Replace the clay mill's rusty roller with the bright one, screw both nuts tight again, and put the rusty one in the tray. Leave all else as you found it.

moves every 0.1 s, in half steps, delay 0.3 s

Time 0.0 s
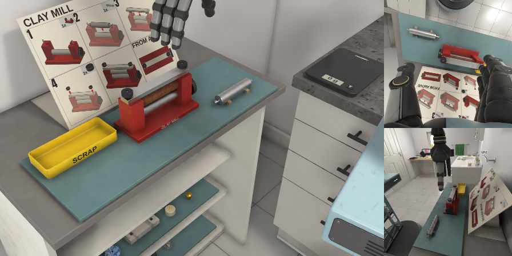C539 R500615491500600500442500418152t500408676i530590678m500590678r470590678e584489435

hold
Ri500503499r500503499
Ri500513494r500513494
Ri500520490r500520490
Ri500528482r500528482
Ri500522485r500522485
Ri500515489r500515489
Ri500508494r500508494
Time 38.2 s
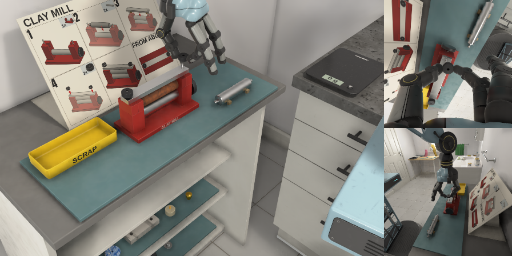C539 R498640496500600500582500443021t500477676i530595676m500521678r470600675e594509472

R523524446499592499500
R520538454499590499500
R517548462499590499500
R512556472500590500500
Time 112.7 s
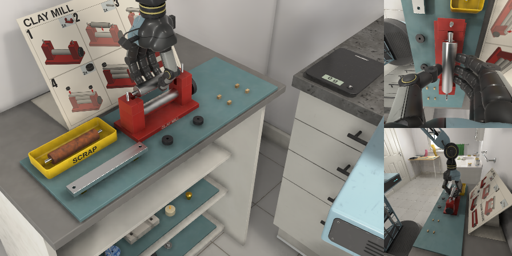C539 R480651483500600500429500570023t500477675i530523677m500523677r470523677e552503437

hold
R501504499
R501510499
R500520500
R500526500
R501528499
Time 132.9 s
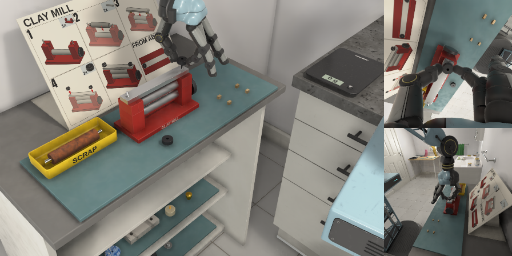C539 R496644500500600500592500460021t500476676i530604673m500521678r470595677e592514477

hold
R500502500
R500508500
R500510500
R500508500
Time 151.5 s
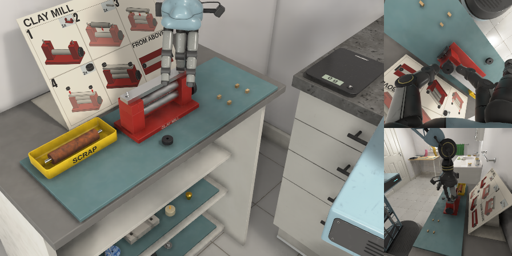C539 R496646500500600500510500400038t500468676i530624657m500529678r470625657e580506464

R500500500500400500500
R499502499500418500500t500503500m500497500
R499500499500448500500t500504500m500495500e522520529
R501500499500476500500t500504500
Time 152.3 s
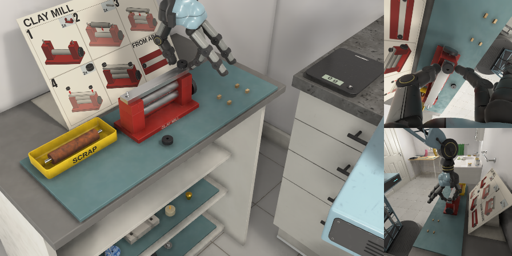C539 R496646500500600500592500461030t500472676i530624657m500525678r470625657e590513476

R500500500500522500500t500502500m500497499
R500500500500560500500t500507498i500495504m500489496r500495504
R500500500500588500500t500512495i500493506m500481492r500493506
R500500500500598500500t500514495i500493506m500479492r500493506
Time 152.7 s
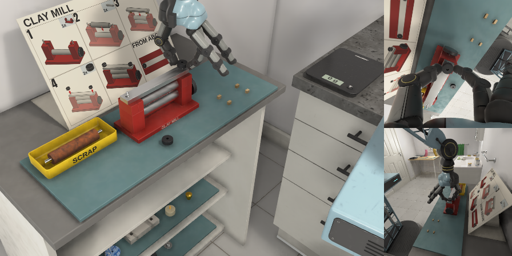C539 R496646500500600500591500460024t500474676i530624657m500522678r470625657e589513476

R499498501500600500500t500514495i500492506m500478492r500492506
R499498501500602500500i500492506r500492506
R499498501500602500500i500492506r500492506
R500498500500602500500i500492505m500478491r500492505
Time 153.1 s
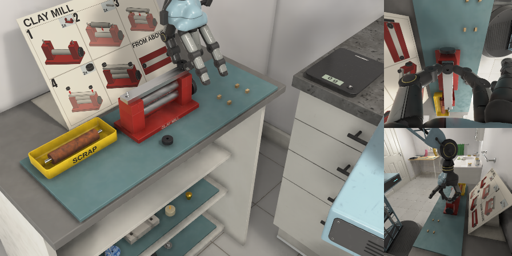C539 R496646500500600499552499414021t500476675i530618662m500520677r470618662e584508469

R499498501501602499500i500492505r500492505
R500498500501600499500i500492505r500492505
R500498500500600500500i500492505r500492505
R500498500500600500500i500492504
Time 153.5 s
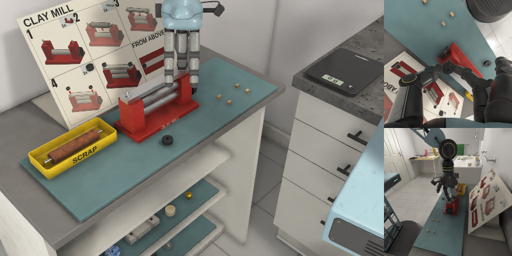C539 R496646500500600499481499402021t500476675i530608669m500521678r470608669e577505461

R500498500500598500500
R500498500501598499500
R501498501501600499500i500497501
R501498501500600500500
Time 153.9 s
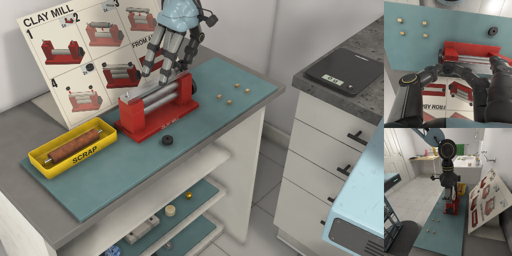C539 R496646500500600499421499438021t500476675i530599675m500520678r470600675e572502454

R503498500500600500500
R501498499500598500500e480496475
R501500499501598499500
R503500500500600500500
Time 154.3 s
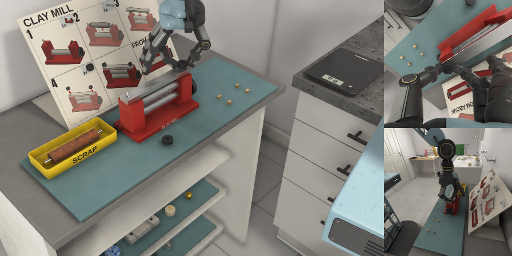C539 R496646500499600500400499505021t500476675i530595676m500521678r470599675e566501448

R501498499500600500500
R501498499499600499500
R501500499499600499500
R501500499500598500500
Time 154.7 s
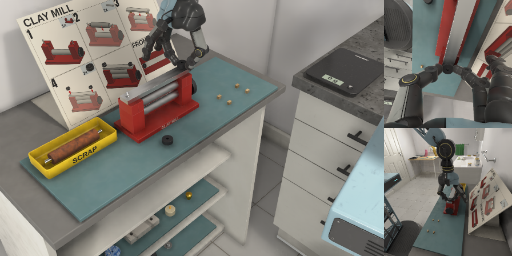C539 R496646500499600500428499569021t500476675i530595676m500521678r470599675e561500442

R501498499501598499500
R501498499500600500500
R500498500500600500500
R501498499500600500500
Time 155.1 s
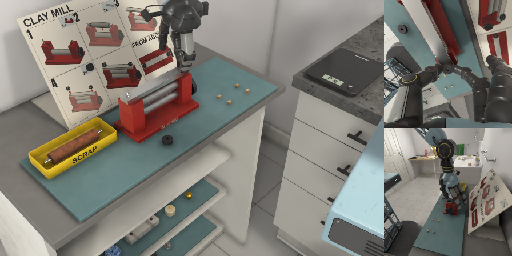C539 R496646500500600500490500599021t500476675i530595676m500521678r470599675e556500437

R500498500499598499500
R500498500500598500500
R500498500500600500500
R500498497500600500500
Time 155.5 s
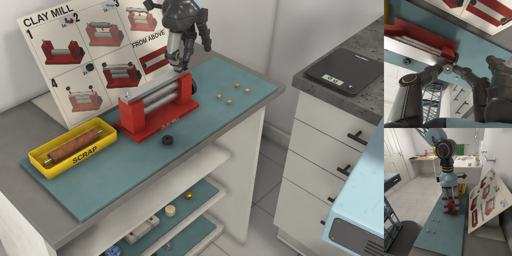C539 R496646500500600500558500582021t500476675i530595676m500521678r470599675e550501431

R500498500500600500500
R500498500501600499500
R500498500501600499500
R500498500500602500500
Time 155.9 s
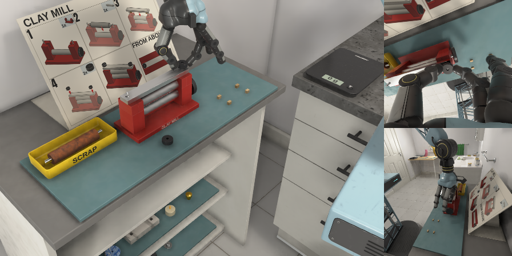C539 R496646500500600500597500524021t500476675i530595676m500520678r470599675e544503425

R500498500500604500500e472514474
R500498500500604500500
R500498500500588500500t500507498m500488496
R500498500500556500500t500501500m500499500e472516474
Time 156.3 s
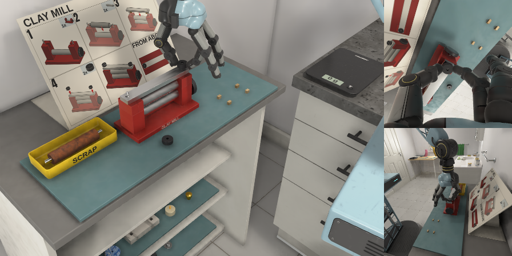C539 R496646500500600500589500454021t500476675i530595676m500520678r470599675e538506418

R499498501500528500500t500499500m500501500
hold
Rt500499499m500500499
Rt500499499m500500499
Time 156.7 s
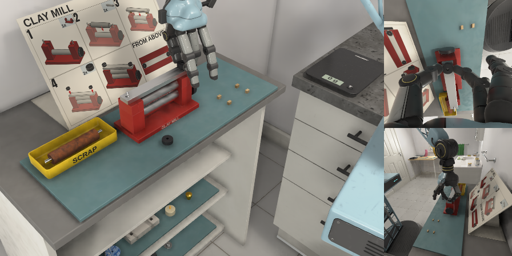C539 R496646500500600499553500415023t500475676i530595676m500522678r470599675e533509414

Rt500495500m500503499
Rt500493501i500514493m500507500r500512492
Rt500495501i500520489r500514491
Ri500520488m500504500r500515490
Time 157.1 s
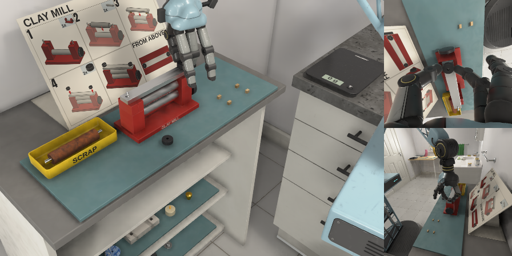C539 R496646500500600500551500414027t500473675i530595676m500524678r470599675e533509414

R501500499500490500500i500516489m500501500r500516489
R503500500500456500500i500511491r500512491
R503500500500418500500i500508494r500509493
R501500501500400500500
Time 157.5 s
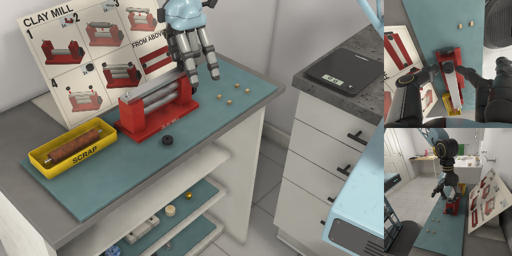C539 R496646500500600500553500415038t500469676i530616664m500530678r470615665e533509414

R500498500500396500500i500504496
R500498500500396500500i500502498
R499498501500398500500r500500499
R500500500500398500500
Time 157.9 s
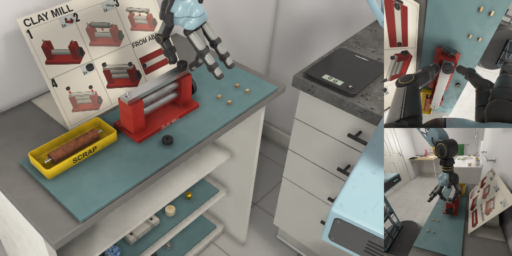C539 R496646500500600500593500464038t500469676i530623658m500530678r470624657e539506420

R500500500500398500500r500501499
R501500499499398501500r500505496
R500498500499398501500r500505496
R501500499500396500500r500503497
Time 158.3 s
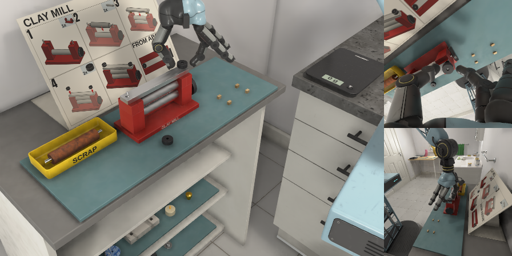C539 R496646500501600500593499536038t500469676i530625657m500530678r470621661e545503426

R499500499500398500500
R500498500500400500500
R500498500499402501500r500503497
R501500499499402501500
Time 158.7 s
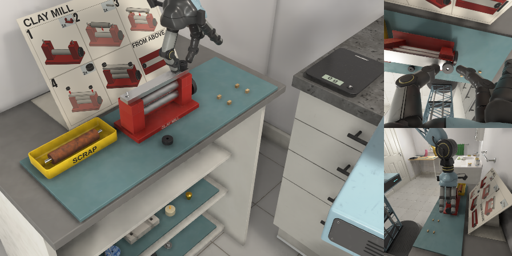C539 R496646500501600500545499589038t500469676i530625657m500530678r470623658e551501432

R500500500500402500500
R501500501500402500500
R500500500500402500500
R501500501500402500500
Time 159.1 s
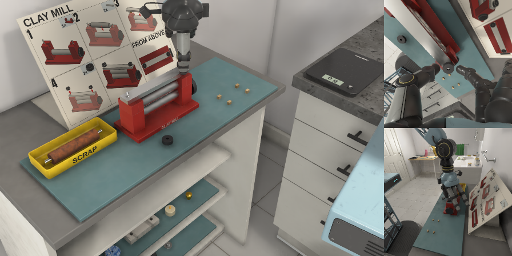C539 R496646500500600501476499597038t500469676i530625657m500530678r470623659e557500437

R499500501500402500500
R500500500499402499500
R500500500499402499500
R500500500500402500500
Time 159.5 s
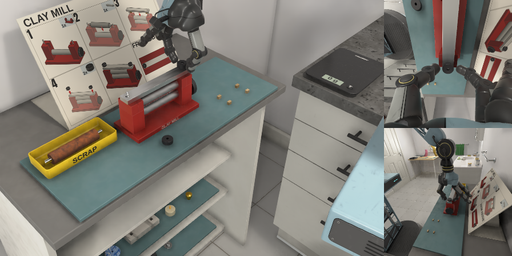C539 R496646500500600501419499558038t500469676i530625657m500530678r470623659e562500443

R500500500499402501500
R503500500499402501500r500503497
R501500501500402500500
R500500500500400500500
